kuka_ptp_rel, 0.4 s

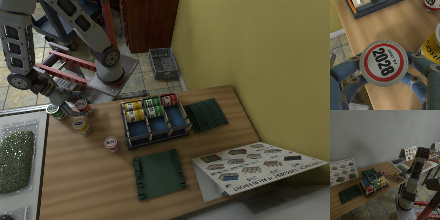R joints 112 15 136 43 63 -62, 359 -310 850, 70 12 -71, 16 -99 -1, 42, tips 18 -29 146, 18 28 146, -18 30 146, -18 -30 146. Torso joints 261. Base. Camera 791 -529 1561, -6 47 -88, 93 34 12

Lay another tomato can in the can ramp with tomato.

PTP_REL {A1 0.26, A2 -6.11, A3 -2.72, A4 -2.63, A5 6.76, A6 6.20}
GRIP(26.6)
SET_thumb({thumb_x 0.2, thumb_y 1.3, thumb_z -0.1})
SET_index({index_x 0.0, index_y -1.6, index_z -0.5})
SET_middle({middle_x 0.0, middle_y -2.0, middle_z -0.9})
SET_ring({ring_x 0.0, ring_y 3.0, ring_z -1.5})
